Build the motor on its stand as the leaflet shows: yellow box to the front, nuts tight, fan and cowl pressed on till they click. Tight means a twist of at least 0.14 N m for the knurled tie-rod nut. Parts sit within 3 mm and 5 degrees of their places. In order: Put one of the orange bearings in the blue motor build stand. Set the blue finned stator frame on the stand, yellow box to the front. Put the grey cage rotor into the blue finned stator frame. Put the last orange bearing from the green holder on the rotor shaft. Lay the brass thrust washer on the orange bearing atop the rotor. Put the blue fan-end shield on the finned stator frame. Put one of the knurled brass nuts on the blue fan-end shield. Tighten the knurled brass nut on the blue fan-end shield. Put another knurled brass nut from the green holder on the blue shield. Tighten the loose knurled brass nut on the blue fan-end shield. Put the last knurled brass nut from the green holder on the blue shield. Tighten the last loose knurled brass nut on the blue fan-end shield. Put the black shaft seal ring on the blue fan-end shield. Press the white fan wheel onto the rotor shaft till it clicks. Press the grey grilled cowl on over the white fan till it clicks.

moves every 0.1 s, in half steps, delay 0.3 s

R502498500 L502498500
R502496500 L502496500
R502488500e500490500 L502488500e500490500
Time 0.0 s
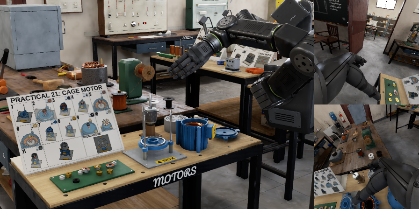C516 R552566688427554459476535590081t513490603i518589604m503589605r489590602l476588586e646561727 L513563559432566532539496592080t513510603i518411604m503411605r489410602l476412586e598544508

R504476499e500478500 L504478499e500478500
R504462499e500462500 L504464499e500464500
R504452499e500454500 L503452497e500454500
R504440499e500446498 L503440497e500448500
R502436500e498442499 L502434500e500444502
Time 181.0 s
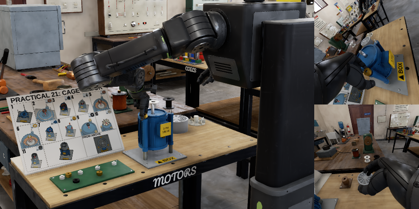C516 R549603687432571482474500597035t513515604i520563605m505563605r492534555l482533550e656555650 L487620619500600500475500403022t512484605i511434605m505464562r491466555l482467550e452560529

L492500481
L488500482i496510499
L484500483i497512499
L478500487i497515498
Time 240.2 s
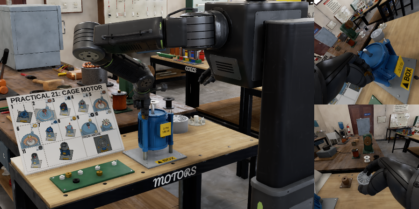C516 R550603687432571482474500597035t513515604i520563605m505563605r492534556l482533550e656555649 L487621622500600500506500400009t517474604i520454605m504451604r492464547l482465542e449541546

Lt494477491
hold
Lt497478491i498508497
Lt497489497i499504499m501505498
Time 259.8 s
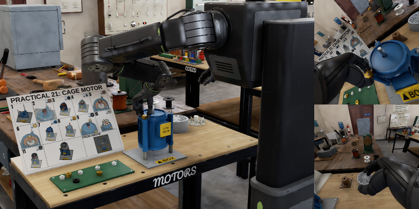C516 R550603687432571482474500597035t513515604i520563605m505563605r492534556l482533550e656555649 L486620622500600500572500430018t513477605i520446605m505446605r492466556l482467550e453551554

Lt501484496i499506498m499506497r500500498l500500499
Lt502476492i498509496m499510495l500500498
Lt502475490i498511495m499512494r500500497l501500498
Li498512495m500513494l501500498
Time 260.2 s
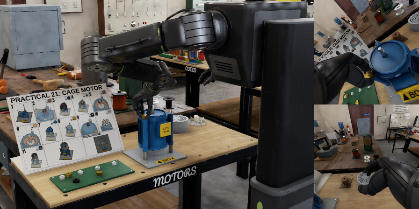C516 R550603687432571482474500597035t513515604i520563605m505563605r492534556l482533550e656555649 L486620622500600500572500430015t513476605i520449606m505448606r492466555l482467550e453551554

Lt502476491r500500498l501500498
L500498498500506500500r500500498l500500498
L500498498500518500500r500500498l500500498
L500498498500530500500
L500498498500538500500i498511496r500500498l500499498
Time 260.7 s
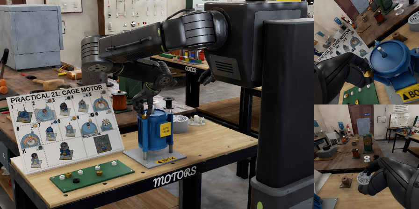C516 R550603687432571482474500597035t513515604i520563605m505563605r492534556l482533550e656555649 L486620622500600500572500430013t513475605i520449605m506448605r492467552l483467547e453551553

L501498498500540500500t500478492i498510496m498511495e488480476
L501498498500540500500t498481493i499509497m499509496r500499498
L501498498500540500500t498479492i499510497m499509496l500499499
L501498498502540500500t497477491i498512496m500510495
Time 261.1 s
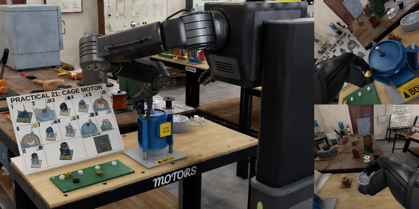C516 R550603687432571482474500597035t513515604i520563605m505563605r492534556l482533550e656555649 L486620622500600500559500419013t515475605i520449605m506449605r492467549l482466544e451549550

L501498498501534498500t496476490r500499499
L501498498501522498500
Lt494477491i498513495
L502498500500504500500
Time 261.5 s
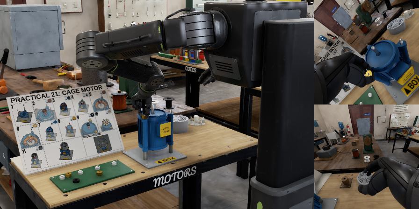C516 R550603687432571482474500597035t513515604i520563605m505563605r492534556l482533550e656555649 L486620622500600500539500408013t517474604i520448605m505450605r492466548l482465543e450547546

Lt492477491r499499499
hold
L501498498
Lt491476490i499513495r500499500
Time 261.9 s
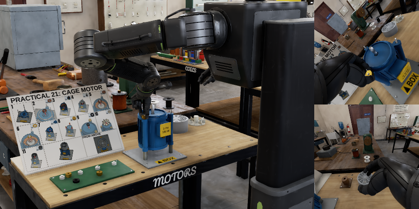C516 R550603687432571482474500597035t513515604i520563605m505563605r492534556l482533550e656555649 L486620622501600500533500406012t518474604i519448605m505450605r492465547l482465543e450546545

hold
hold
Lt490476490m500509496
L504498499
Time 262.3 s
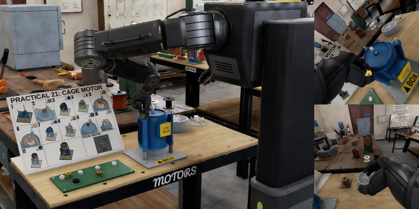C516 R550603687432571482474500597035t513515604i520563605m505563605r492534556l482533550e656555649 L486620622501600500533500406012t517474604i519448605m505450605r491464547l482465543e450546545

Lt489476490
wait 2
Lt501478492
Lt508486495i498513495m499509496
L509498496500504500500t514488496i498512496m499510496
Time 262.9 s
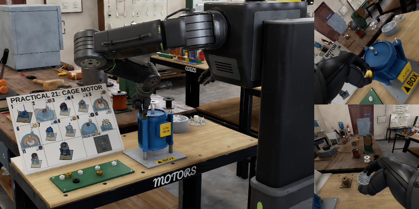C516 R549603687432571482474500597035t513515604i520563605m505563605r492534556l482533550e656555649 L486620622500600500533500406010t505472603i520448605m506450605r491464547l482465543e450546545

L508496492500514500500t511493498m499509496
L508496492500528500500i498511496e497484495
L509498494500538500500t510492498i498512496m499510495e494476493
L511498493500544500500t510492497i498513495
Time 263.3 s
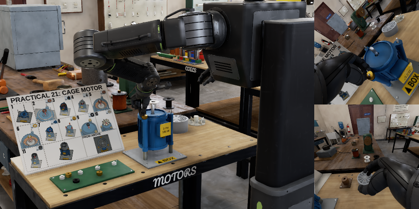C516 R549603687432571482474500597035t513515604i520563605m505563605r492534556l482533550e656555649 L486620623500600500532500405000t504457598i520452605m506454604r491464547l482465543e450546545

L511498493500546498500i498514495m498511494
L511500493500546498500t510491497
L511500493500546498500m498512494
L509500494500546500500
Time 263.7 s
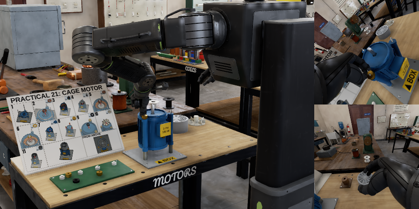C516 R549603687432571482474500597035t513515604i520563605m505563605r492534556l482533550e656555649 L486620623500600500512500401000t505456598i520450606m507453605r491464547l482465543e449542544

L509500494498546500500i496514495
L509500494498546500500t512490496e502460526
Re496504501 L508500492498546499500m501512494e505458532
L508500492500544498500i497515494m501512493e509454537
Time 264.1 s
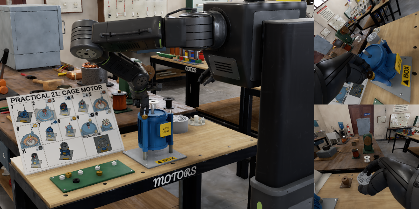C516 R550603687432571482474500597035t513515604i520563605m505563605r492534556l482533550e656555649 L486620623500600500486500401000t503457599i521451606m503453606r491464547l482465543e449537545

L506500492500532500500t511490496i497515494e508460533
L506502490500518500500t511490496m499513493e505476521
L504502489
hold
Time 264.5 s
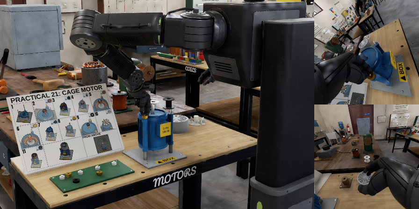C516 R550603687432571482474500597035t513515604i520563605m505563605r492534556l482533550e656554649 L487620623500600500461500408000t504456599i521452606m505453606r491464547l482465543e450530550

hold
Lt511490496
hold
hold
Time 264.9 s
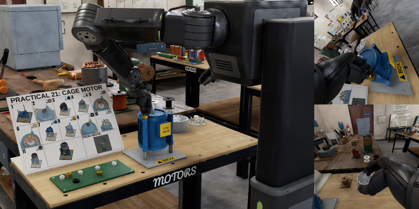C516 R550603687432571482474500597035t513515604i520563605m505563605r492534556l482533550e656554649 L487620623500600500456500410000t504456599i521453606m503453606r491464547l482465543e450529551

L504498489t510492497i496511495m501512493
L504492489t507504501i498503498m502503496r500501503l500500501e500498498
L504484489t504519505i500492500m501491499r500503505l501502505
L506478488500496500500t503525505i501489500m500488499r500502507l500501504
L507484488498466499500t505527505i501488499m500489500l500501502
L503492495500432500500t507515502i499493500r500500503l500500501
L498500499500400500500t505505501r500500502l500500501e498596455
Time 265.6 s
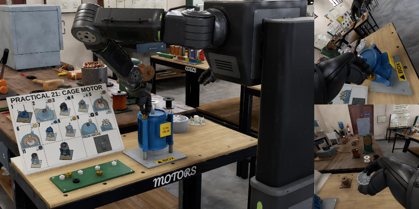C516 R550603687432571482474500597035t513515604i520563605m505563605r492534556l482533550e656554649 L487618622500600499456500410003t506464601i520448605m505448605r492466551l482466546e449528549

L492498502502380501500t503500500
L494496501504368501500t501498500l500500501
L499496502505364503500l500500501e523566554
L502496500503386503500e522538569
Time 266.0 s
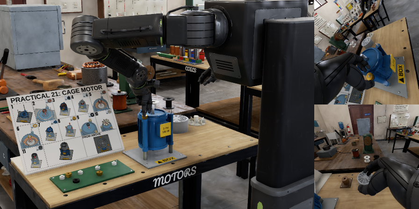C516 R550603686432571482474500597035t513515604i520563605m505563605r492534556l482533550e656554649 L487617621501600498493498400032t512484604i520439605m505440605r492466555l482467548e449541542

L504496499503430503500
L501498498500468502500l501500501
L501500498
hold
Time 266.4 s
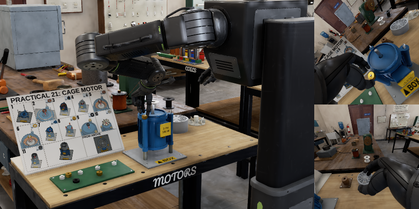C516 R550603687432571482474500597035t513515604i520563605m505563605r492534556l482533550e656554649 L487617622501600500561499421030t513482604i520439605m505439605r492466556l481467549e452549550

Ll500501501
hold
hold
L500500498
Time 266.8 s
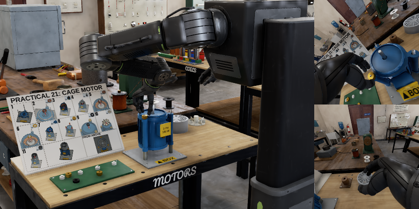C516 R550603687432571482474500597035t513515604i520563605m505563605r492534556l482533550e656554649 L487617622501600500567500426030t513482604i520439605m505439605r492466556l482467550e452550552

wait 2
Lt500501500i500499500
Lt500507501i499492501m499507497
Lt500517501i497482501m499521481
Lt500523500i496477499m500521468
Lt500521498i495481497m501513468
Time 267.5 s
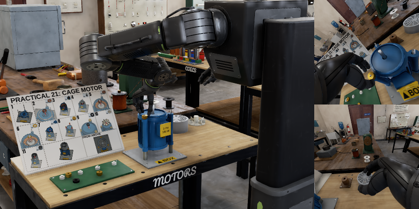C516 R550603687432571482474500597035t513515604i520563605m505563605r492534556l482533550e656554649 L487617622501600500567500426031t513482604i520438606m505440605r492466556l482467551e452550552

Li496490497m501504481
Lm500502492
Lm500501495
Lm500500496
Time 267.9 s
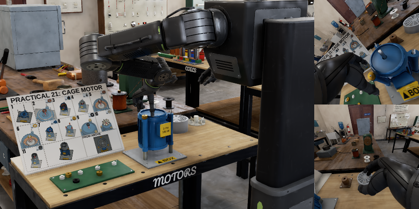C516 R550603687432571482474500597035t513515604i520563605m505563605r492534556l482533550e656554649 L487617622501600500567500426057t513507604i515413605m505463570r492466556l482467551e452550552

Lt500495501i499511502
L497498497500502502500t500490501i499516502e499492502
Lt500487501i500515501e499490504
Lt500488500i500511500
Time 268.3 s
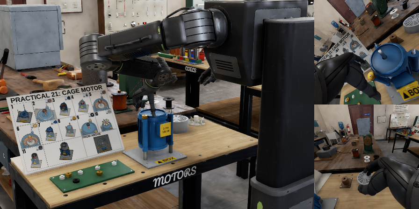C516 R550603687432571482474500597035t513515604i520563605m505563605r492534556l482533550e656554649 L487617622501600500567500426060t513510603i513412604m505464563r492466556l482467551e452550552

Lt500489500i500510500
Lt500489500i500511500
L500504498t500489500i500505500
L500510498t500499500i500502500e501498506
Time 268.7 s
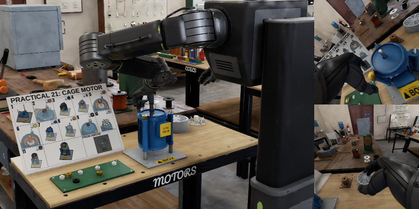C516 R550603687432571482474500597035t513515604i520563605m505563605r492534556l482533550e656554649 L487617622500600500567500425035t513495605i512431606m505464563r492466556l482467551e452549552

L500518498t500496499i501509498m500500499r500500499l500500499e502498510
L500520498t500499500i500502500m500499500
L501516498t500496500
L501510498t500493499i500505499m500500499
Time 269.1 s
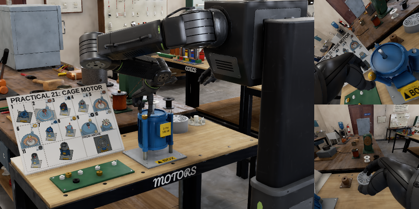C516 R550603687432571482474500597035t513515604i520563605m505563605r492534556l482533550e656554649 L486618622500600500566500425023t513486605i513438606m505464563r492466556l482468550e452548552

Lt500498500i500499500m500501500
Li500498500r500500501
Lm500500501
hold
